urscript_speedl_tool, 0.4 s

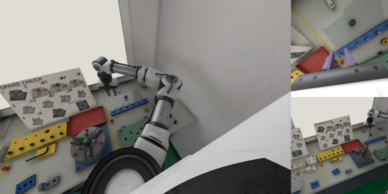R -228 487 454, 0 100 0, 100 0 8, 31. Base. Head -26 49. Camera 1471, 0 75 66, 100 0 0

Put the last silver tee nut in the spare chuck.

speedl(in_tool([0.187, 0.013, 0.008, 0.00, 0.00, -0.57]), a=5)
rq_move(194)
set_base([0.000, 0.000, 0.000])
set_head([0.00, 0.00])
